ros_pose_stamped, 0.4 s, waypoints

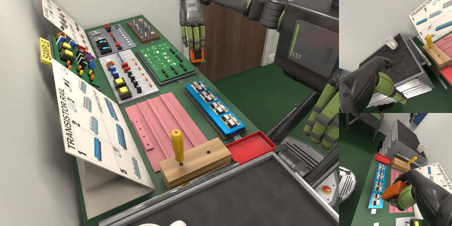R 379 -230 1023, -2 2 -100, 44 90 1, 36, tips 11 20 124, 21 70 125, 5 72 125, -12 70 122, -28 68 110. L 457 288 1124, 0 0 -100, -100 0 0, 96, tips 15 12 123, 21 -106 124, 4 -106 125, -13 -107 122, -28 -104 102. Base. Camera 814 425 1431, -30 -67 -68, -87 49 -10
right_pose: {position: {x: 0.3790, y: -0.2302, z: 1.0226}, orientation: {x: -0.224, y: -0.974, z: -0.006, w: 0.012}}
right_gripper: {position: 0.0357}
right_thumb: {thumb_x: 0.0108, thumb_y: 0.0202, thumb_z: 0.1239}
right_index: {index_x: 0.0207, index_y: 0.0702, index_z: 0.1252}
right_middle: {middle_x: 0.0046, middle_y: 0.0715, middle_z: 0.1251}
right_ring: {ring_x: -0.0121, ring_y: 0.0702, ring_z: 0.1216}
right_little: {little_x: -0.0279, little_y: 0.0682, little_z: 0.1096}
left_pose: {position: {x: 0.4570, y: 0.2883, z: 1.1241}, orientation: {x: 0.707, y: -0.707, z: 0.000, w: 0.001}}
left_gripper: {position: 0.0960}
left_thumb: {thumb_x: 0.0150, thumb_y: 0.0120, thumb_z: 0.1231}
left_index: {index_x: 0.0211, index_y: -0.1056, index_z: 0.1242}
left_middle: {middle_x: 0.0040, middle_y: -0.1062, middle_z: 0.1253}
left_ring: {ring_x: -0.0126, ring_y: -0.1069, ring_z: 0.1215}
left_little: {little_x: -0.0281, little_y: -0.1044, little_z: 0.1022}
base: {forward: 0.0000, left: 0.0000, turn_left: 0.000}

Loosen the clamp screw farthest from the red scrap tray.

right_pose: {position: {x: 0.3796, y: -0.2304, z: 1.0240}, orientation: {x: -0.223, y: -0.975, z: -0.005, w: 0.014}}
right_gripper: {position: 0.0207}
right_thumb: {thumb_x: 0.0151, thumb_y: 0.0613, thumb_z: 0.1089}
right_index: {index_x: 0.0205, index_y: 0.0498, index_z: 0.1183}
right_middle: {middle_x: 0.0049, middle_y: 0.0598, middle_z: 0.1213}
right_ring: {ring_x: -0.0114, ring_y: 0.0605, ring_z: 0.1195}
right_little: {little_x: -0.0278, little_y: 0.0681, little_z: 0.1096}
left_pose: {position: {x: 0.4579, y: 0.2878, z: 1.1240}, orientation: {x: 0.707, y: -0.707, z: 0.000, w: 0.001}}
